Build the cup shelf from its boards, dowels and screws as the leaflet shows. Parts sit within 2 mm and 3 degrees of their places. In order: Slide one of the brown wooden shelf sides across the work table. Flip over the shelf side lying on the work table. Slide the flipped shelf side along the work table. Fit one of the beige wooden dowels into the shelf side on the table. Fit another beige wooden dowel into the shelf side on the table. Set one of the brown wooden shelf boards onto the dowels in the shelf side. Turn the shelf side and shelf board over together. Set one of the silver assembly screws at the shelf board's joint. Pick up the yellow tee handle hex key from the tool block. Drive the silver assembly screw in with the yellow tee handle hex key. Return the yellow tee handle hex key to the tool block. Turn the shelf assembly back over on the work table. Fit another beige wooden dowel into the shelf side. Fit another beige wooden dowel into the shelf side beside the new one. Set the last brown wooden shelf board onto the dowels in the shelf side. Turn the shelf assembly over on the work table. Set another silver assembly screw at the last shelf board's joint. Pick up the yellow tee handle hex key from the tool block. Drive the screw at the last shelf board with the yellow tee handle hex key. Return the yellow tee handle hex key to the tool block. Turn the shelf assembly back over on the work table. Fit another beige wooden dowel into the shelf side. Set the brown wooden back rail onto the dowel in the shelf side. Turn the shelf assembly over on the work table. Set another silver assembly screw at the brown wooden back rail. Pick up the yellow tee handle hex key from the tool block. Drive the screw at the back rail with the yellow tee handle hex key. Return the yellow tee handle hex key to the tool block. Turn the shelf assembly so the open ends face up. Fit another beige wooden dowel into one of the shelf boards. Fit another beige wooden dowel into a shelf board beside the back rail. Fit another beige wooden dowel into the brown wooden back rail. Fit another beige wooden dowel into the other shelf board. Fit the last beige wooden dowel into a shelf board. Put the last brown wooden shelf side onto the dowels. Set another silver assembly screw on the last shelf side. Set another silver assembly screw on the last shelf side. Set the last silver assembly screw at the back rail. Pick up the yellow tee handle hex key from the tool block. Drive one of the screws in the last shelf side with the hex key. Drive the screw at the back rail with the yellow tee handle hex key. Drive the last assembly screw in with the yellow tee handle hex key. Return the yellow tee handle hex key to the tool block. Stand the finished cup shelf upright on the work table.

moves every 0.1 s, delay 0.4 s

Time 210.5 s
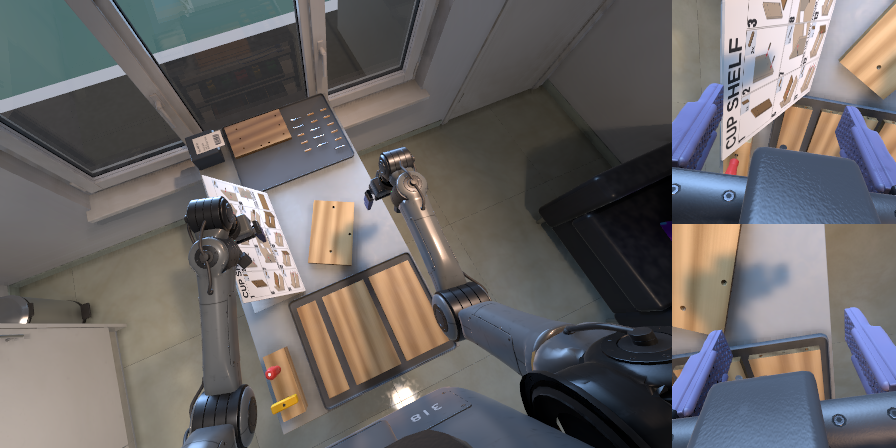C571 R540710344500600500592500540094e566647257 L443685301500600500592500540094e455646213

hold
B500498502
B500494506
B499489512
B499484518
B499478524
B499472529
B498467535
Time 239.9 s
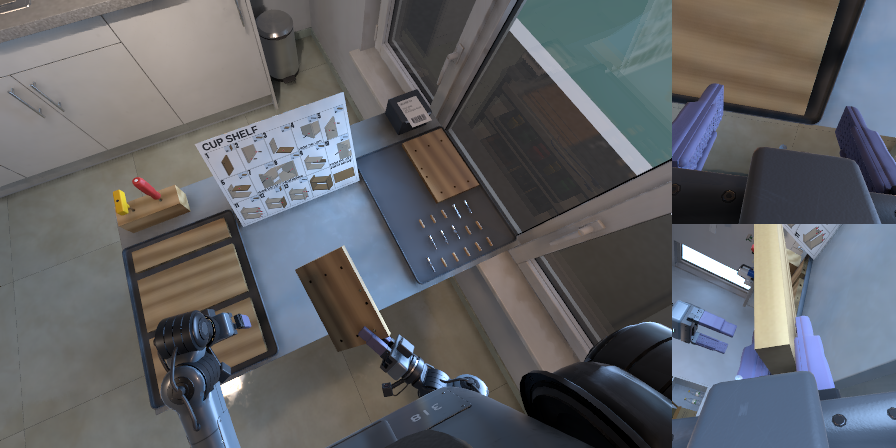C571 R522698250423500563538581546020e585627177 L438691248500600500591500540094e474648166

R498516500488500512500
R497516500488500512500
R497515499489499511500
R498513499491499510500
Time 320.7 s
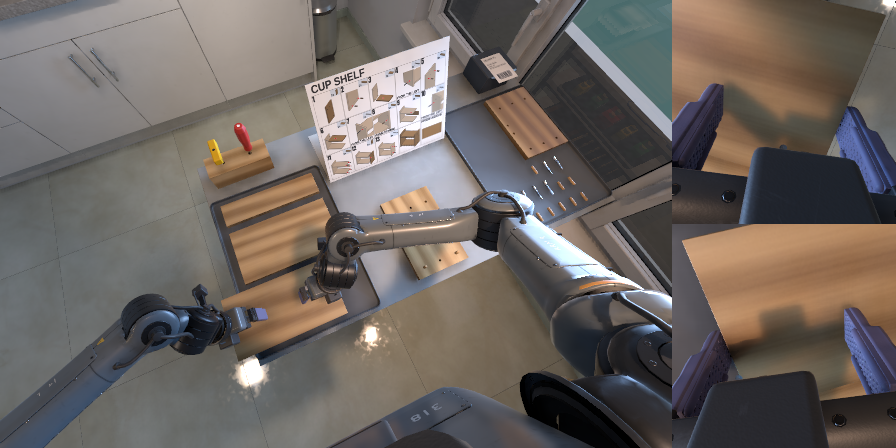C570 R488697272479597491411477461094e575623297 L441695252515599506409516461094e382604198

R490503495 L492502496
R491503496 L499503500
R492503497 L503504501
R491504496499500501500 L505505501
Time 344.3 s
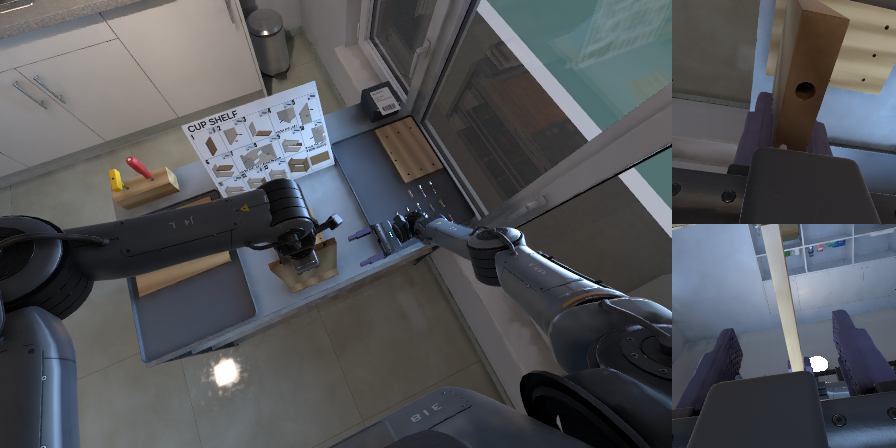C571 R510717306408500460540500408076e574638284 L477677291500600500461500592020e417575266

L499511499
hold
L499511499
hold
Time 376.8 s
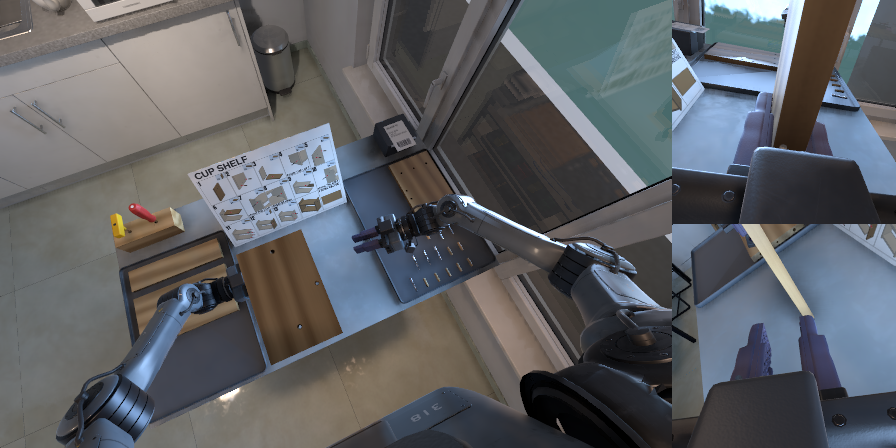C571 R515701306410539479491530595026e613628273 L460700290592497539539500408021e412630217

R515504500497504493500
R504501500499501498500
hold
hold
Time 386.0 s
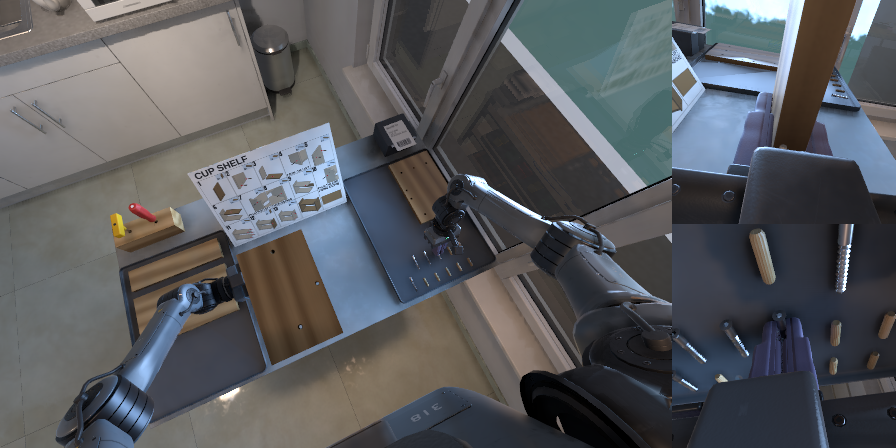C571 R586737310513594469591500541006e606626282 L460700290592497539539501408021e412630217

R486483501504493510500
R484485501504491512500
R483485502504490512500
R481485502505490513500
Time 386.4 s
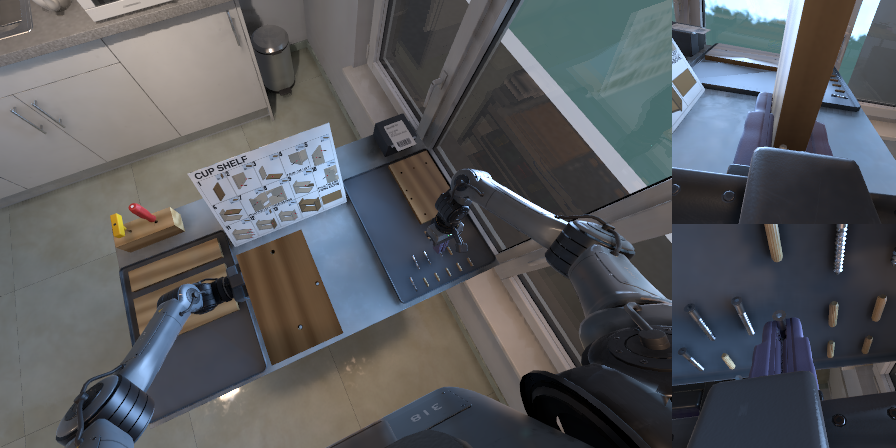C571 R584729310511595471590503544006e611623281 L460700290592497539539501408021e412630217

R480484502505490513500
R481483502505490513500 L500500500
R481483503505490514500
R481484501505490514500
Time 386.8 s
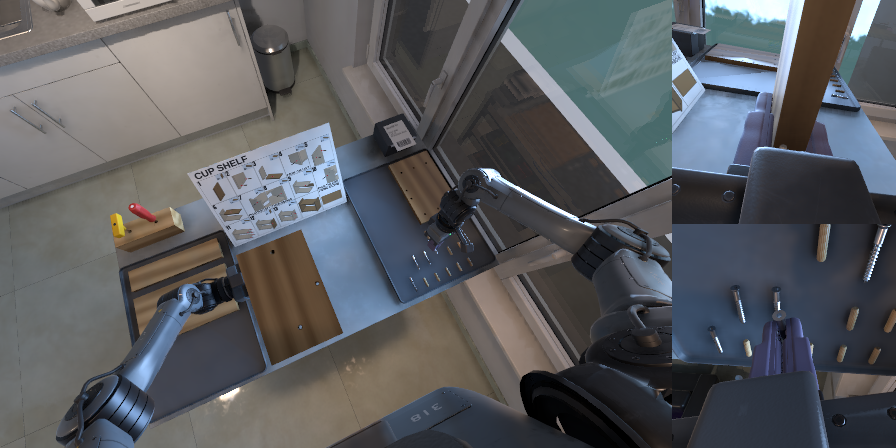C571 R577722311497598478581515556006e619619278 L460700290592497539539501408021e412630217

R481483501505490513500
R482483501505490513500
R482483502505490513500
R483484502505491512500
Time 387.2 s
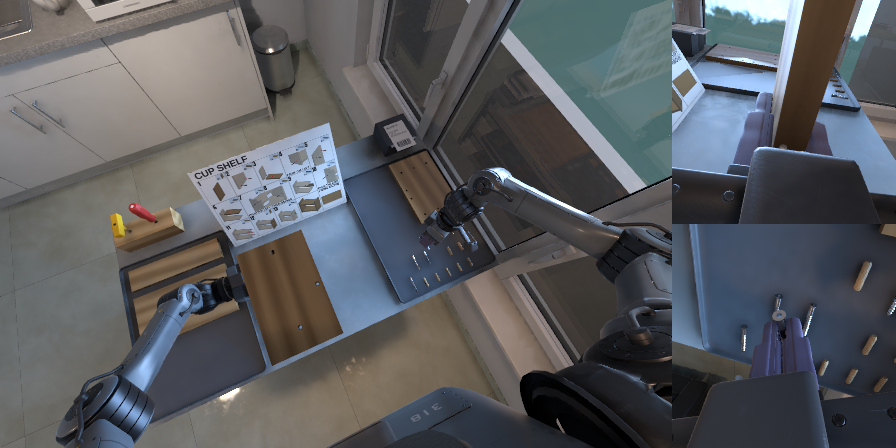C571 R568715311480597484567525570006e626615275 L460700289592497539540501408021e412630217

R481483501505491512500
R480480500505490513500
R475477498504490513500
R469473498505490513500
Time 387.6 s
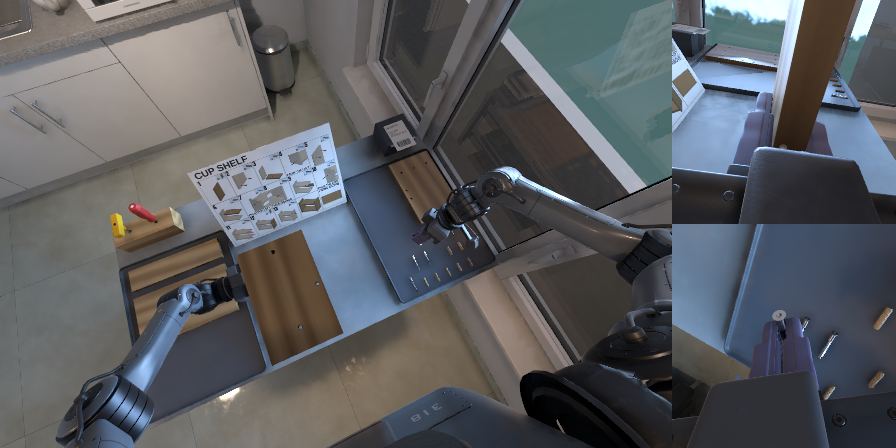C571 R560707312464592487550531581006e630611273 L460700289592497539540501408021e412630217

R466470499505490513500
R465468499505490513500
R464467498505489514500
R464468497505489514500
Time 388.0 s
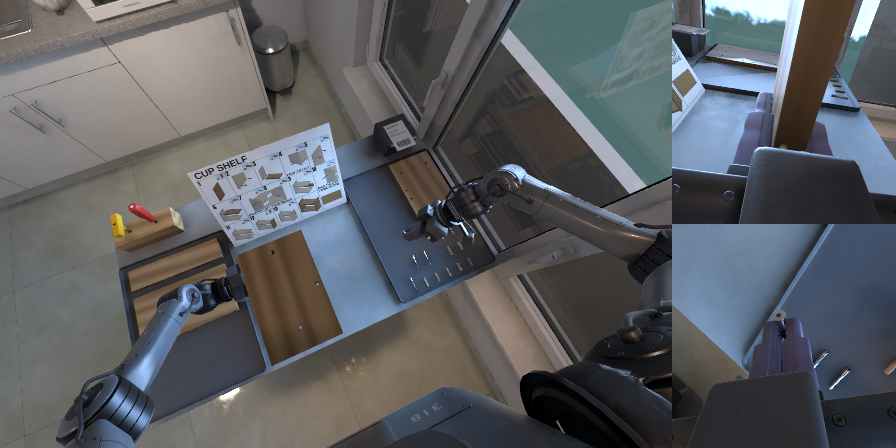C571 R550698311449585487531532590006e632608272 L460700289592497539539501408021e412630217

R463469497505490513500
R462468497504490513500
R462466497505490513500
R463466498505490513500
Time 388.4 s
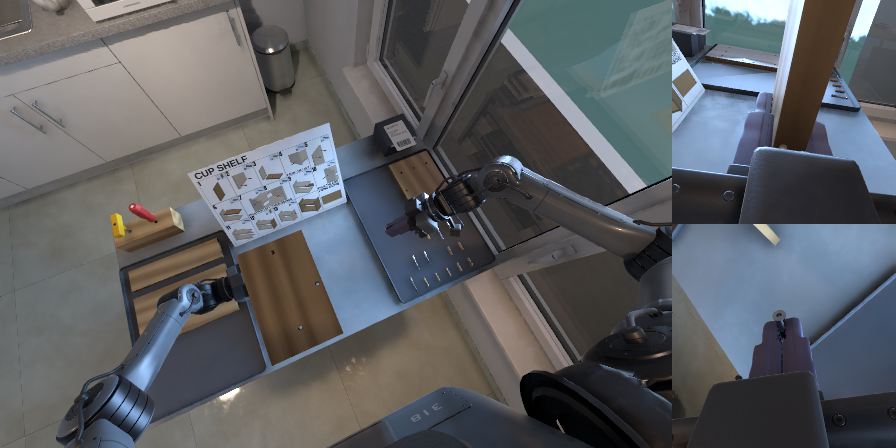C571 R534683311435574484509528595006e632608274 L460700289592497539539501408021e412630217

R464468497505490513500
R465470497504491512500
R465472495504491511500
R463475492504492511500
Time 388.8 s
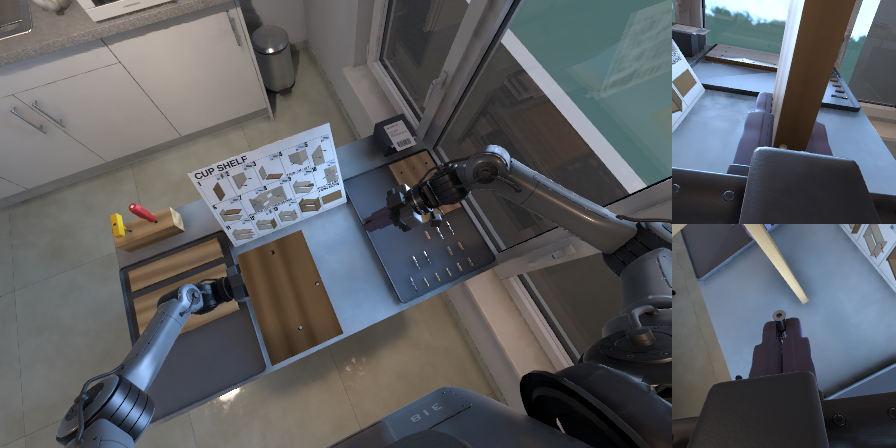C571 R518669309424562478489521597006e627612277 L460700289592497539539501408021e412630217

R460480487503493509500
R457486483503494507500
R456490482503495506500
R457491482502496506500
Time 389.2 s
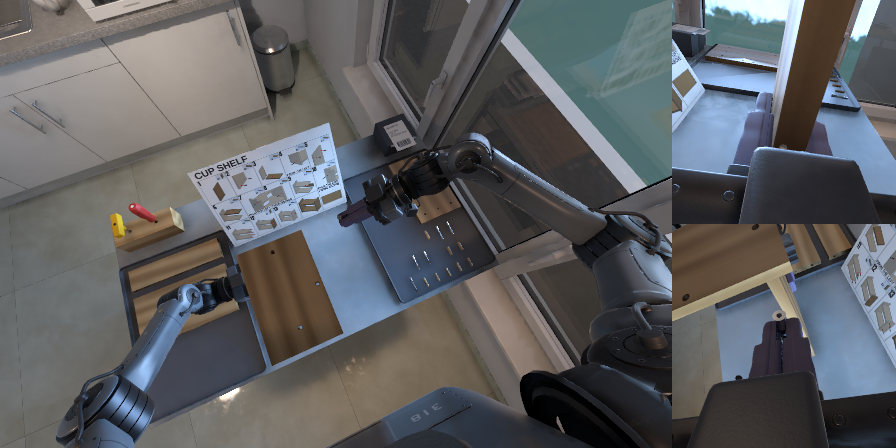C571 R502656307418549471472510595006e619616282 L460700289592497539539501408021e412630217

R461493483501497505500
R466497485501498504500
R473501488501499502500
R480503491
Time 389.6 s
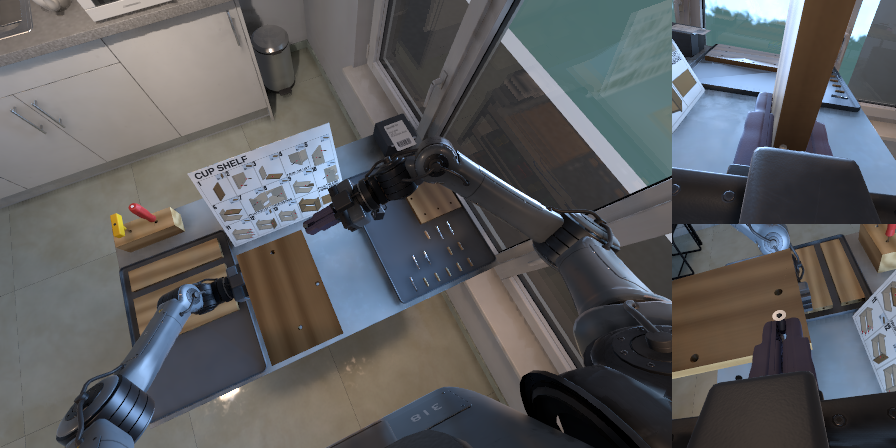C571 R482650300416541465463503593006e606623285 L460700289592497539539501408021e412630217

R485505494
R488506495
R491507496
R496507498
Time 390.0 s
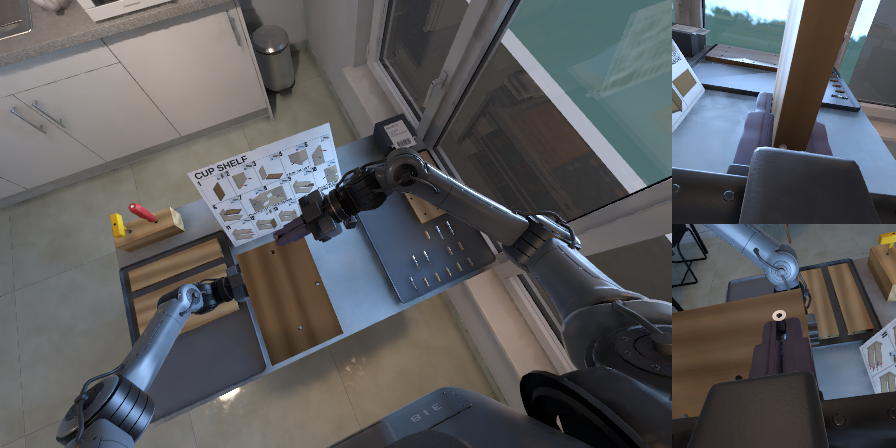C571 R468649293415538463460500592006e594628286 L460700289592497539539501408021e412630217

R500506499
R500504499
R500502500
hold
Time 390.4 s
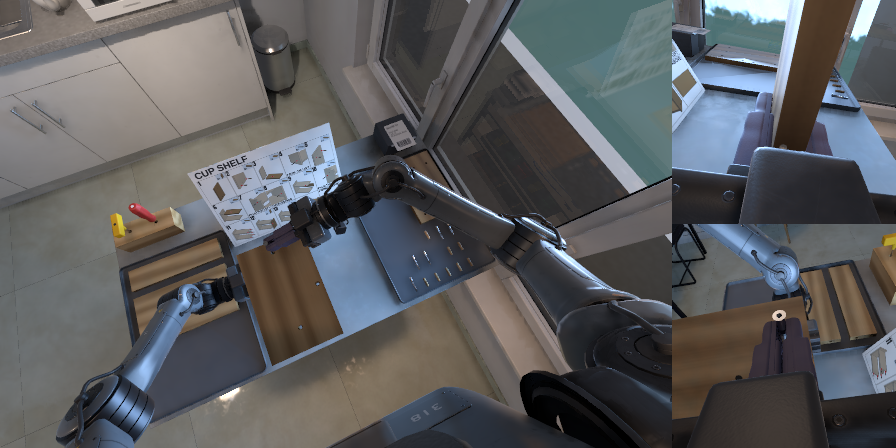C571 R464652291415538463460500592006e590630286 L460700289592497539540501408021e412630217

hold
R500500500
L499500500498500500500
R501501499
R502502499501500501500
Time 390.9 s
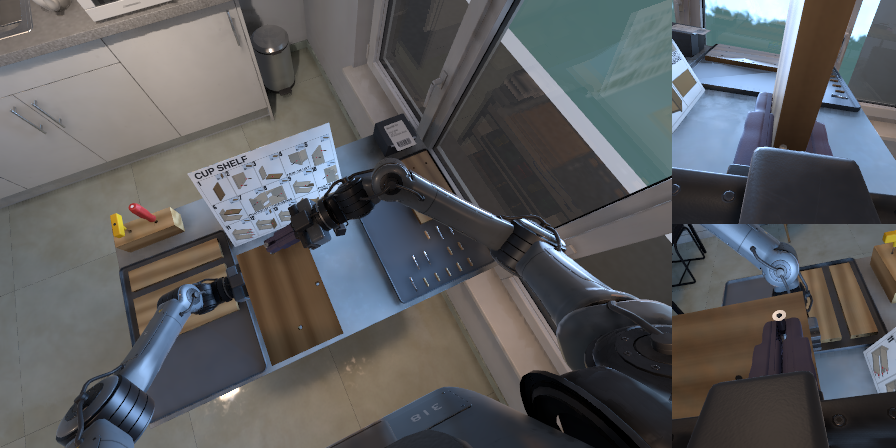C571 R464653291415538463460500592006e590631285 L460700289592497539540501408021e412630217

R502502499
R501501499
hold
R500500499501500500500
R500501500
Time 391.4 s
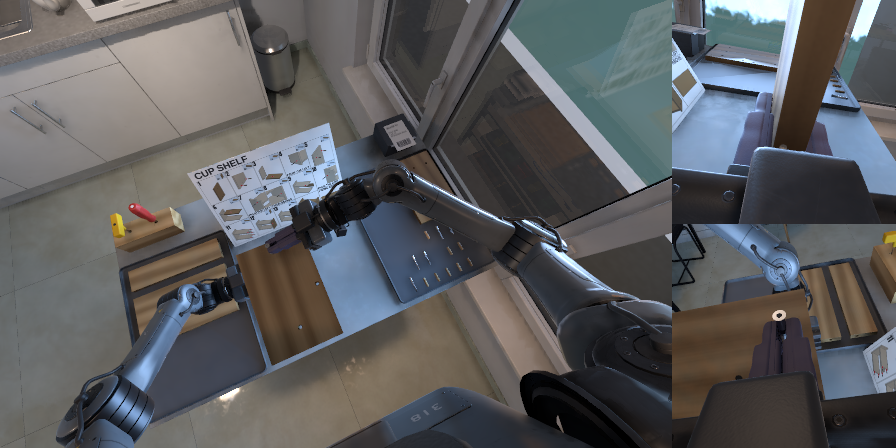C571 R464654291415537463460499592006e590631285 L460700289592497540540501408021e412630217

R500502500
R500502500
R500502500
R500503500
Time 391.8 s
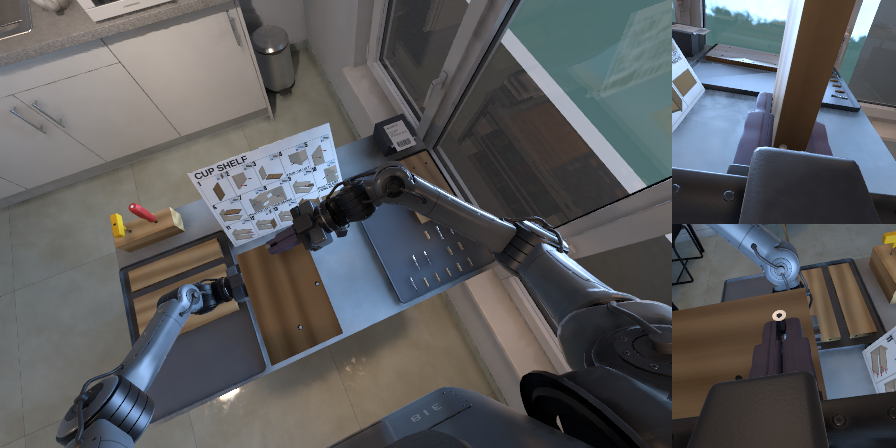C571 R465654290415538464460498592006e591631284 L460700289592497540540501408021e412630217

R500503500
R499502500
R499502500
R500503500
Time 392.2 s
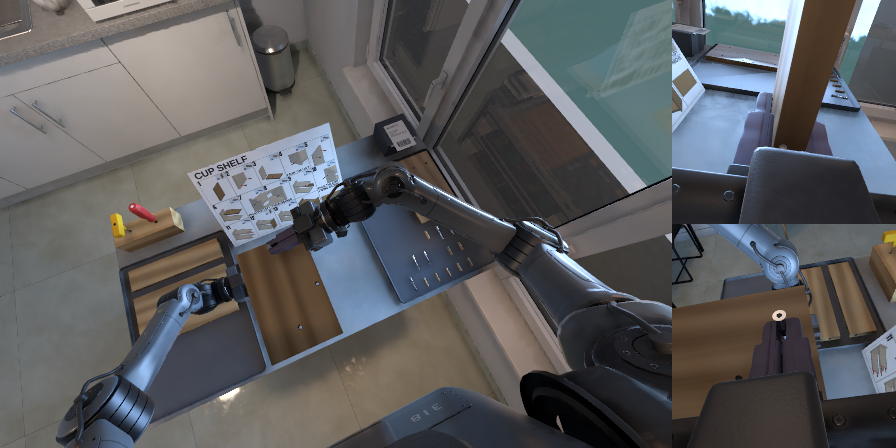C571 R465655291415538464460498592006e591631284 L460700289592497540540501408021e412630217

R501503500
R501503500
R501504500
hold
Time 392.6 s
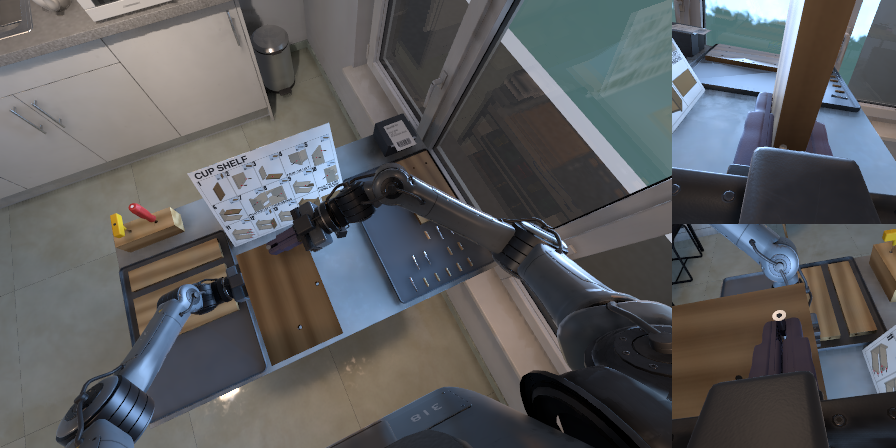C571 R465656291415537464460498592006e591631284 L460700289592497540540500408021e412630217

R500499500500500500500 L500499500499500500500
hold
hold
hold
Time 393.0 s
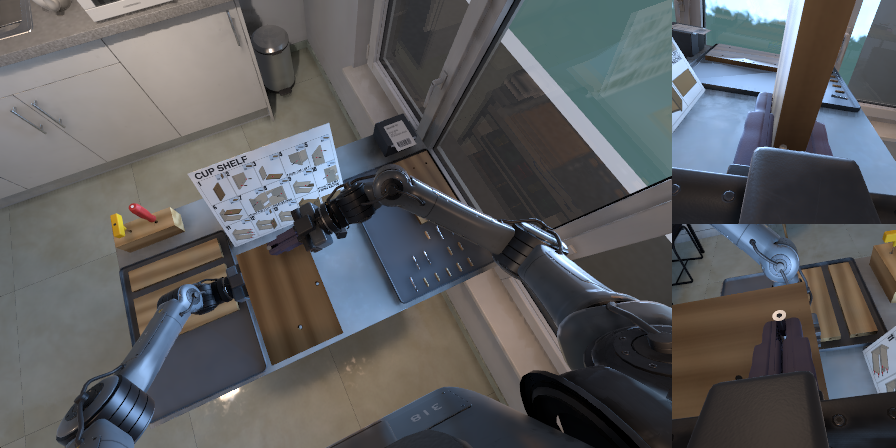C571 R465657290415537464460498592006e591632284 L460700289592497540540500408021e412630217

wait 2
R500500500500500499500
R500501500
R500502500
R500502500
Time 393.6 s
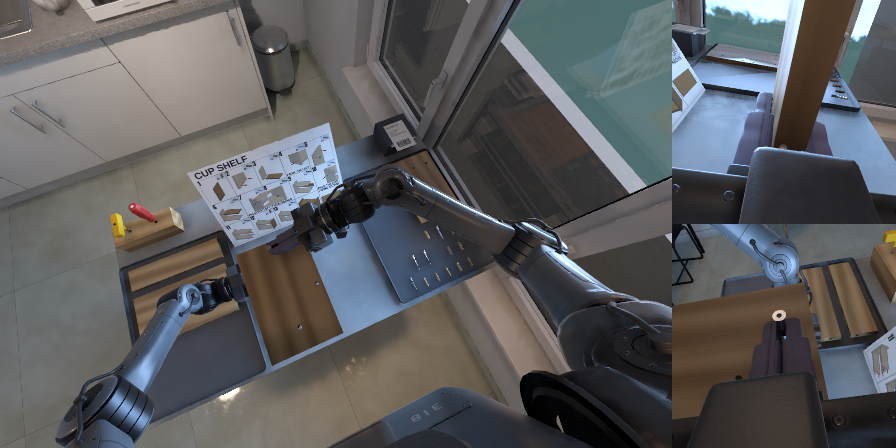C571 R465656290414537464460498592006e591632284 L460700289592497540540501408021e412630217

R500502500
hold
R500501500
R500502500
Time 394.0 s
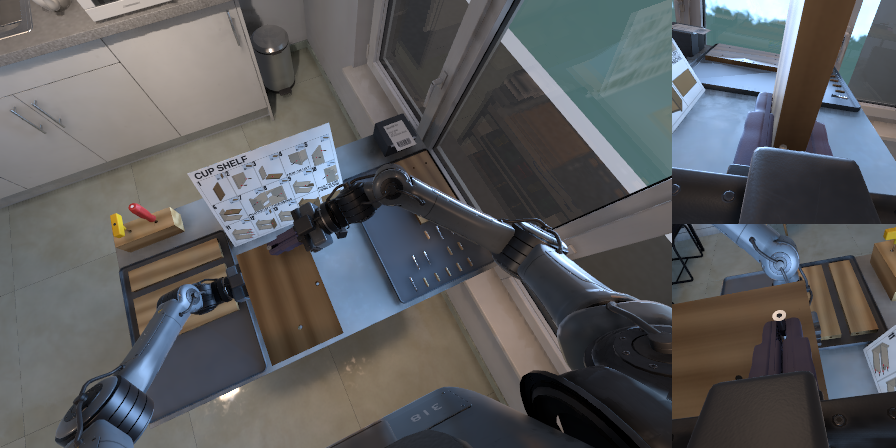C571 R465657290415537464460498592006e591632284 L460700289592497540540501408021e412630217

hold
R500501501
R500501501
hold
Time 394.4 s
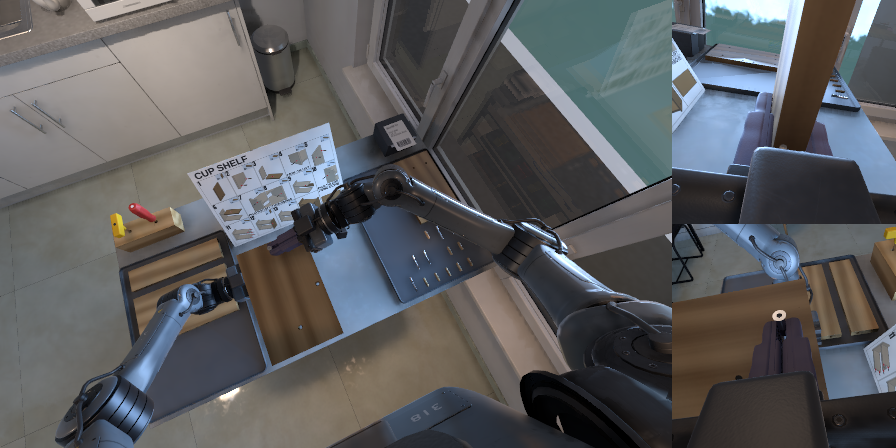C571 R465657290415538464460498592006e591632284 L460700289592497540540501408021e412630217

hold
R500500500500500500537
hold
hold
hold
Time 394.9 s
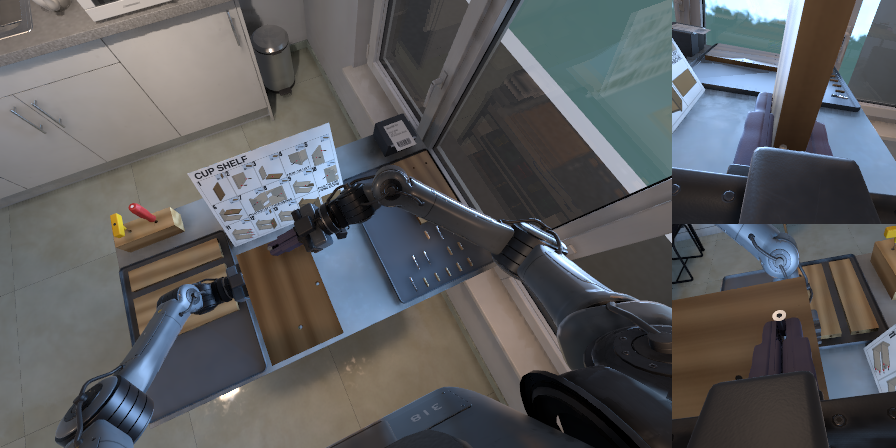C571 R465658290415537463460498592006e591632284 L460700289592497540540501408021e412630217

hold
hold
hold
hold
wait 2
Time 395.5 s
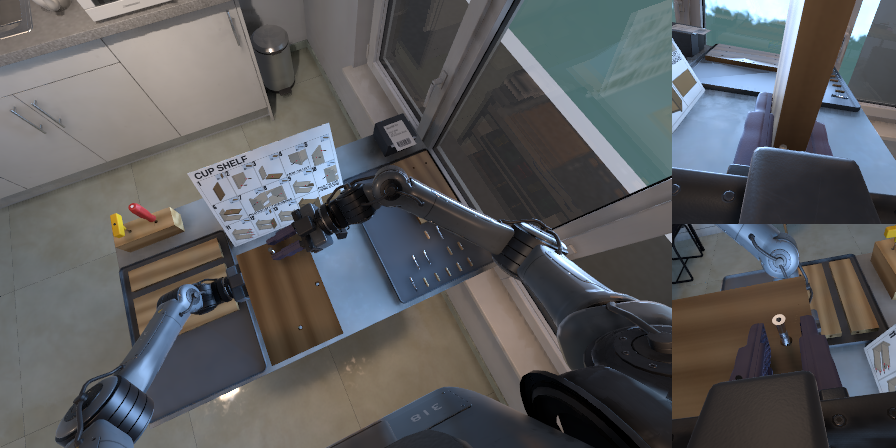C571 R465658290415537463460498592034e591632284 L460700289592497540540501408021e412630217

hold
R500499501
R502499502
R509497504
R516495507
R523495511499500502500
R529497514498500504500
R534501515497500507500
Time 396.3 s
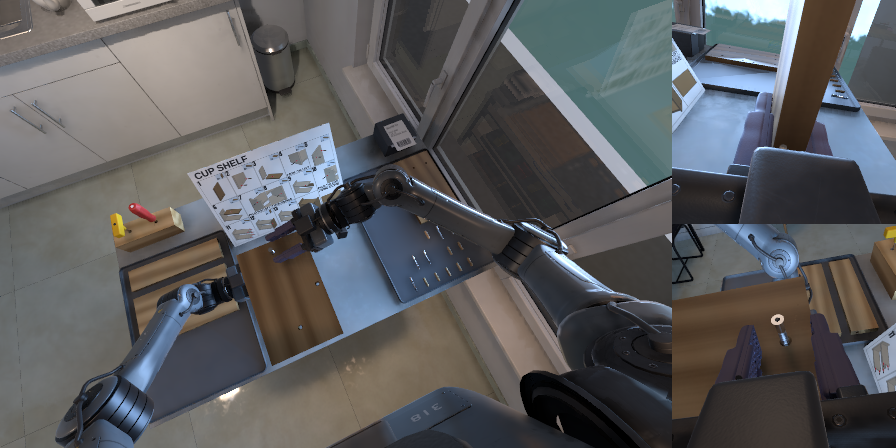C571 R465658291415537464460498592043e591632284 L460700289592497540540501408021e412630217

R535506516496500510500
R532514514495500511500
R526522512495499511500
R515530508496499510500
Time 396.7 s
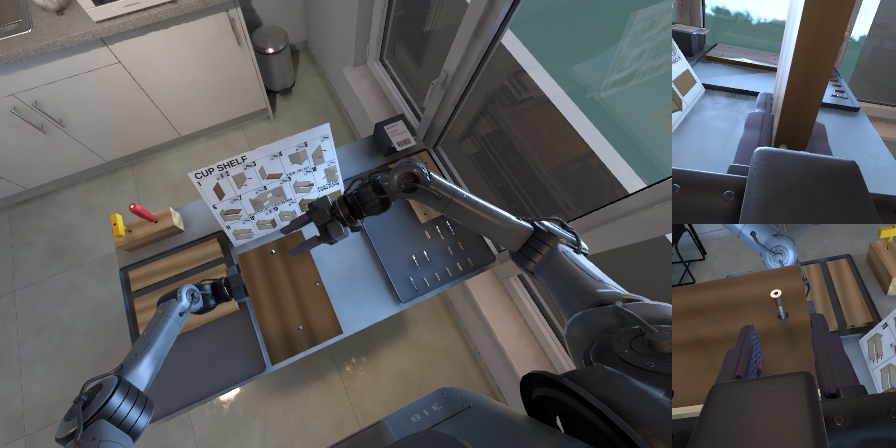C571 R475656295414535463460498592043e599629283 L460700289592497539540501408021e412630217

R505536503496500509500
R499539500496500509500
R495539498497500508500
R484533494498500505500
